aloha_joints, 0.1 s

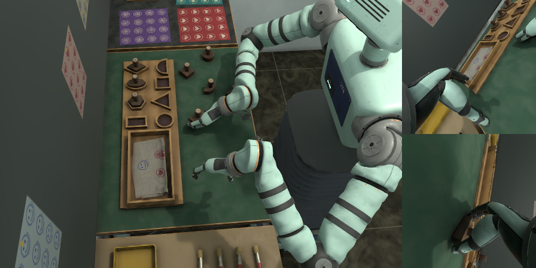R joints 46 36 -61 117 30 -107 55, 488 -112 17, 42 -53 -74, 77 63 -2, 65, tips 12 -1 105, 17 76 106, 3 77 105. L joints 45 52 -28 129 80 -110 81, 473 174 137, 0 0 -100, -97 26 0, 81, tips 13 10 103, 18 -89 104, 3 -90 106. Torso joints 205. Base. Camera 581 623 1095, -7 -53 -85, -100 9 3
[0.785, 0.914, -0.481, 2.253, 1.389, -1.922, 1.416, 1.00, 0.013, 0.010, 0.103, 0.018, -0.089, 0.104, 0.003, -0.090, 0.106, 0.804, 0.621, -1.058, 2.043, 0.525, -1.863, 0.967, 0.80, 0.012, -0.001, 0.105, 0.017, 0.076, 0.106, 0.003, 0.077, 0.105, 0.205, 0.000, 0.000, 0.000]

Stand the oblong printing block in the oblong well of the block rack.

[0.785, 0.914, -0.481, 2.252, 1.389, -1.922, 1.416, 1.00, 0.013, 0.011, 0.104, 0.018, -0.089, 0.104, 0.003, -0.090, 0.106, 0.805, 0.621, -1.058, 2.043, 0.526, -1.863, 0.967, 0.90, 0.013, -0.003, 0.104, 0.017, 0.082, 0.105, 0.003, 0.082, 0.105, 0.205, 0.000, 0.000, 0.000]
